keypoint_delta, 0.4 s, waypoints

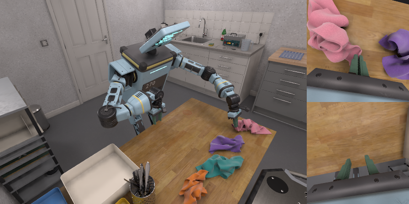R -5 708 867, 0 100 0, -71 0 -70, 42. L 579 847 950, 20 95 -25, -75 -1 -66, 3. Base. Camera 1651, -2 54 84, 100 4 0

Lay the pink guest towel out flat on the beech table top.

R500500500500501500500501500 L475455524511493487505493480 B500500500
